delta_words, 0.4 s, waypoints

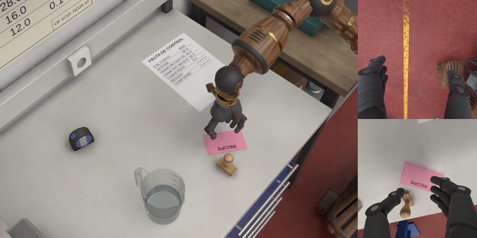R 161 1232 770, 3 100 -5, 82 0 57, 55, tips 0 -37 145, 23 36 147, 0 36 147, -23 36 147. L 1091 1106 -48, 0 100 0, -75 0 66, 126, tips 0 76 145, 23 -74 147, 0 -74 147, -23 -74 147. Camera 1310, 2 84 55, 100 -2 0

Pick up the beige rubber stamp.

R left 5 up 23 near 33 tipnear 3 ccw 17 tipright 2 open 1t500499500i500500500m500500500r500500500 L left 1
